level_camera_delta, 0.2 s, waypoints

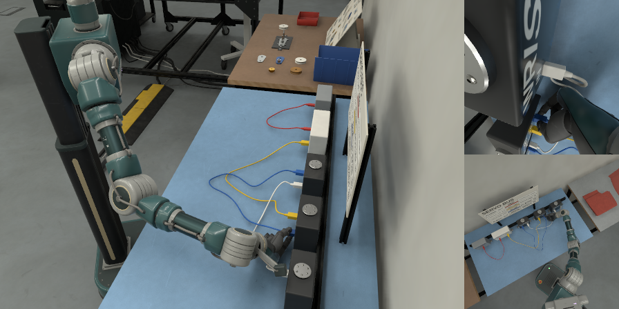R 132 798 641, 68 7 73, -4 100 -5, 0, tips 10 39 122, 16 59 126, 7 45 62, -10 44 56, -22 42 51. Base. Camera 845, -2 63 78, 100 3 0

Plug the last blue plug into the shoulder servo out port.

R504497499500501498500t510532483i509459476m500500500r500500500l500500500 B500500501
